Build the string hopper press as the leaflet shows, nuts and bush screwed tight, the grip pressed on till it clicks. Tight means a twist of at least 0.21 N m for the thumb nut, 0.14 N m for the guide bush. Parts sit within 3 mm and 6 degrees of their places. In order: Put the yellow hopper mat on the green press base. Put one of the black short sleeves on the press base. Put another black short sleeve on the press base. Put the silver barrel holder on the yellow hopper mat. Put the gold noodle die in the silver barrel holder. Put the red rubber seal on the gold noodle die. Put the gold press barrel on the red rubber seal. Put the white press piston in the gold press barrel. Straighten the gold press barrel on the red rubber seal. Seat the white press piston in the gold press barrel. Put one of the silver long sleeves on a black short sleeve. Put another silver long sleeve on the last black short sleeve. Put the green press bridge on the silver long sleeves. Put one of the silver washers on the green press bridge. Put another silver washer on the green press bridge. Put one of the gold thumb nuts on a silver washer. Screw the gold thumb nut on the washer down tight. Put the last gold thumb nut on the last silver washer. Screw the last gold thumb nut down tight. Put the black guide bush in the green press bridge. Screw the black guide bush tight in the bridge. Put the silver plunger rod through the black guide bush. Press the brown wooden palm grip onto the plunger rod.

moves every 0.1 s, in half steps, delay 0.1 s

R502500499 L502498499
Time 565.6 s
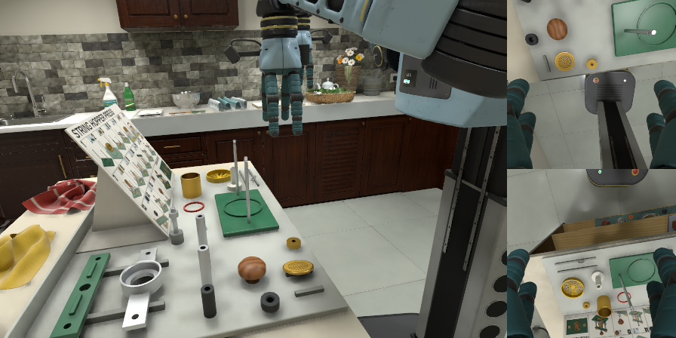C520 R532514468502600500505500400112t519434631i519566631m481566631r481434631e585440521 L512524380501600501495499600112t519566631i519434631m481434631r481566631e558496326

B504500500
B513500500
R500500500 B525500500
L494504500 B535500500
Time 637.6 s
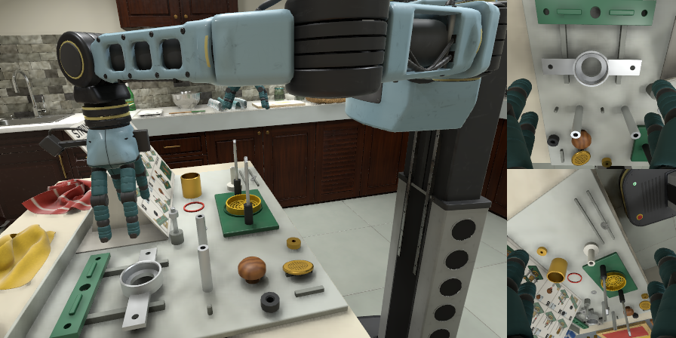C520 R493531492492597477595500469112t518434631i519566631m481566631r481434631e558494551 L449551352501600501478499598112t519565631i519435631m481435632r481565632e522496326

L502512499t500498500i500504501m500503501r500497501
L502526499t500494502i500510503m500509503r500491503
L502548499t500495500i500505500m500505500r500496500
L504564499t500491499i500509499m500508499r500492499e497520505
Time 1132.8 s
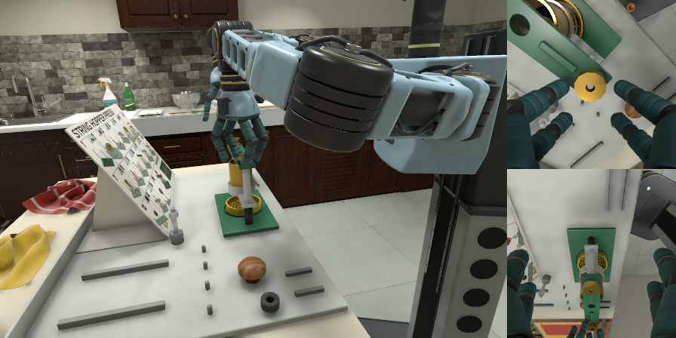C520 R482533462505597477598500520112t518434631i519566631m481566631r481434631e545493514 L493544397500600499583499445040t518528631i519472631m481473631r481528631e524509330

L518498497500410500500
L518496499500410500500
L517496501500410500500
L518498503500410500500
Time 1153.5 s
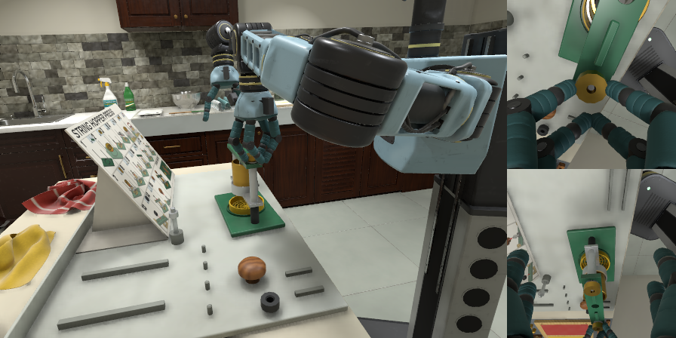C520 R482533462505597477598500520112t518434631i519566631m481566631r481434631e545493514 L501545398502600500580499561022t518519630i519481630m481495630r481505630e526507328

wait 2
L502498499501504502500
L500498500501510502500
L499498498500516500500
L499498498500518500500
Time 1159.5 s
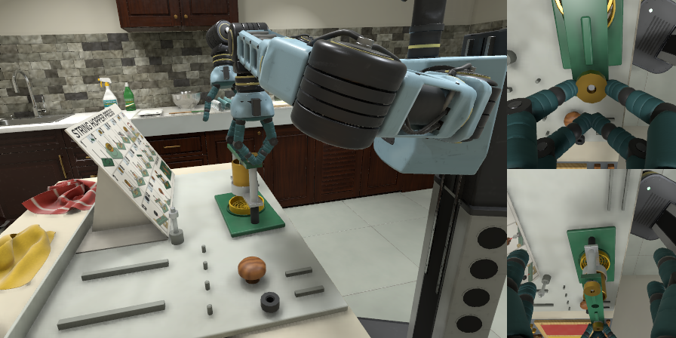C520 R482533462505597477598500520112t518434631i519566631m481566631r481434631e545493514 L499545397501600499598499522021t519519630i519481630m481495630r481505630e526508328

Li503534481
Li503534481
Li503534481
Li503534481
Li503534481
Li503534481
Li503534481
Li503534481
Li503534481
Li504534481
Li504534481
Li504534481
Li504534481
Li500532483m500529480r500471480
Lt499484494i500526488m500523486r500477486
Lt499488496i500521492m500519490r500481490
Lt499490497i500517494m500515492r500484492
Lt499491497i500515494m500513493r500486493
Lt499492498i500514495m500512494r500488494
Lt499493498i500512496m500511495r500489495
Lm500510495r500490495
Lt500494498i500511496
Li500510497m500509496r500491496
hold
L502500501
hold
Lt499494499i500509497m500508496r500492496
hold
hold
hold
L502500501500502500500
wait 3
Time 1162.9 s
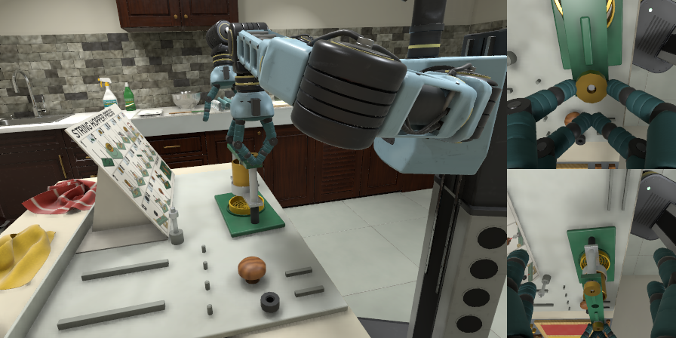C520 R482533462505597477598500520112t518434631i519566631m481566631r481434631e545493514 L499545397501600499598499520024t519520631i519480631m481494630r481506630e526508328

hold
hold
L502498499500502500500
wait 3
L504500501500504500500
L504500501500512500500
L504500501500520500500
L502500501500522500500
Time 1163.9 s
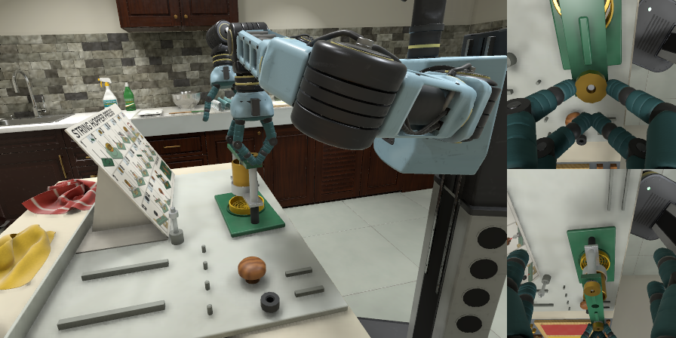C520 R482533462505597477598500520112t518434631i519566631m481566631r481434631e545493514 L499545397502600499598499518024t519520631i519479631m481494630r481506630e526508328

L502498501500516500500
L502498501500510500500
hold
hold
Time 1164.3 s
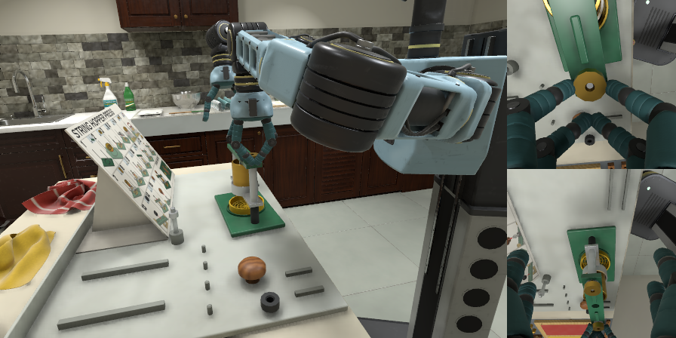C520 R482533462505597477598500520112t518434631i519566631m481566631r481434631e545493514 L499545397502600499600499509024t519519631i519479631m481494630r481506630e526508328

hold
L505500505t500498499i500507498m500505498r500495498e495512504
Lt500499500i500501500m500501500r500499500
Lt500502500i500498500m500498500r500502500
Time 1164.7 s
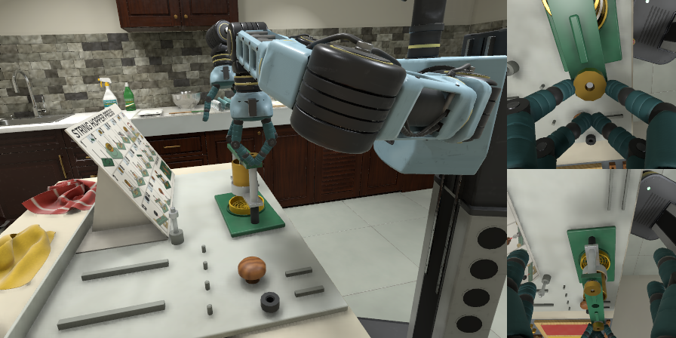C520 R482533462505597477598500520112t518434631i519566631m481566631r481434631e545493514 L499545397502600499600499508025t519519631i519478631m481494630r481506630e526508327

Lt500504500i500497500m500496500r500504500
Lt500504500
Lt500501500
Lt500497500
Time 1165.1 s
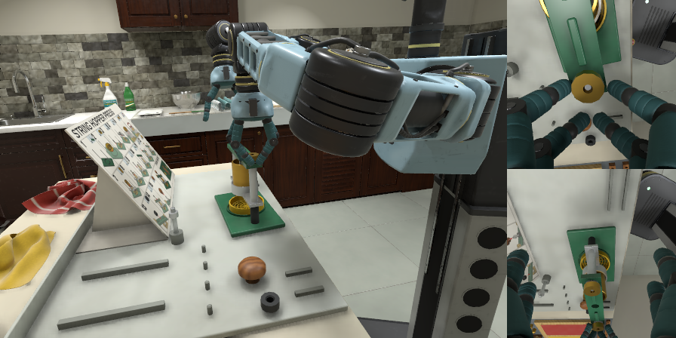C520 R482533463505597477598500520112t518434631i519566631m481566631r481434631e545493514 L499545397502600499600499508032t519523631i519474631m481491631r481510631e525510328

Lt500497500
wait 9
Lt500501500i500499500m500498500r500502500
Lt500510503i500491502m500487504r500513504
Lt500526504i500477503m500468505r500532505
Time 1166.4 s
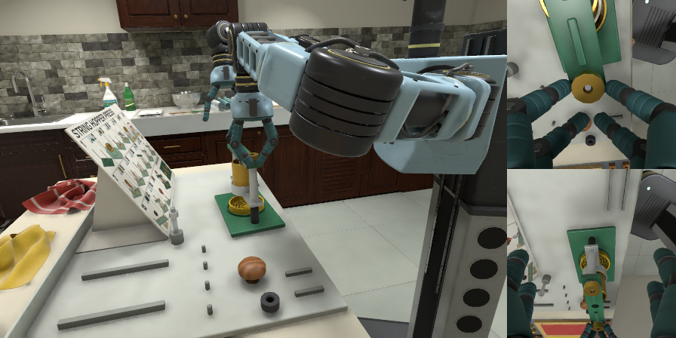C520 R482533462505597477598500520112t518434631i519566631m481566631r481434631e545493514 L499545397502600499600499508030t519520631i519474631m481490631r481511631e525510328

Lt500537502i500466501m500453502r500547502
Lt500534498i500468498m500456497r500544497
Lt500522496m500470495
hold
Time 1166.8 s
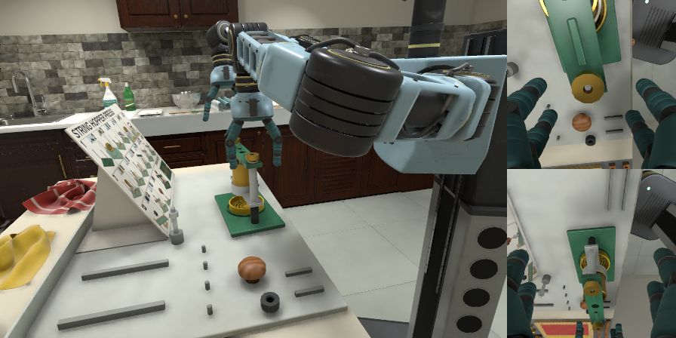C520 R482533462505597477598500520112t518434631i519566631m481566631r481434631e545493514 L499545397502600499600499508102t519559633i519441633m481444634r481557634e525510328

hold
hold
L505496482501494502500t500501500
L512492461501488502500
